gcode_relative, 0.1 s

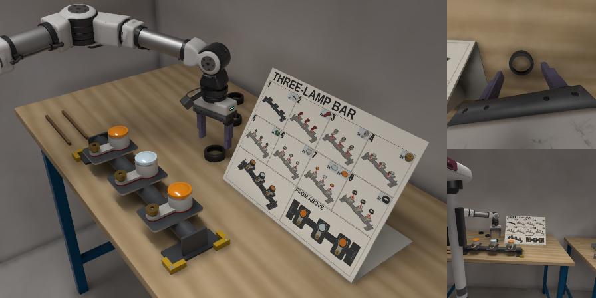R 794 -194 56, -1 0 -100, -25 97 0, 78. Base. Camera 179 -1072 711, 50 68 -54, 80 -59 -1

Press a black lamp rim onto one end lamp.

G91 G1 X0.4 Y0.2 Z-1.1 A-0.3 B-0.1 C0.0 S78.1
